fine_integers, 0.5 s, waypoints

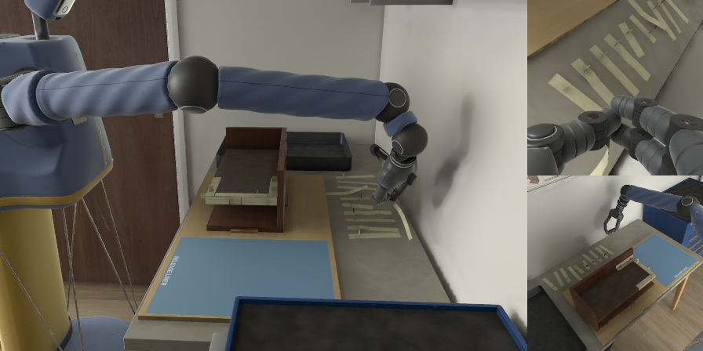R 1065 -222 151, -1 65 -76, 72 53 45, 0, tips 0 -6 175, 15 5 177, -15 5 178. Base. Camera 816 -1462 649, -6 94 -34, 100 7 0
106474,-22205,15057,-10590,-24938,-9175,0,0,-561,17505,1517,479,17698,-1517,457,17781,0,0,0

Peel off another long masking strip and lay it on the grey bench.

103874,-22466,8434,-10644,-25050,-9166,7,0,39,17206,1517,68,17553,-1517,157,17581,2,2,5
